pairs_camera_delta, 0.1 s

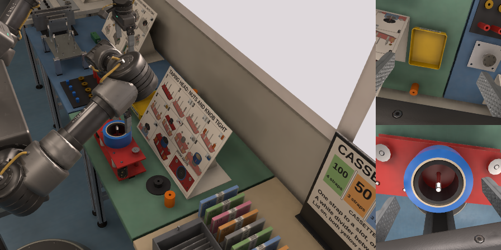R -256 -13 1337, -6 74 66, 76 46 -45, 110. L -238 -316 1414, -6 75 66, -49 -60 63, 110. Camera 1064, 6 -75 -66

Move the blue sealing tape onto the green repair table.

R: position x=+0 y=+13 z=+11 rotation rx=+0.0 ry=-0.1 rz=+0.0 | L: position x=+1 y=+0 z=+0
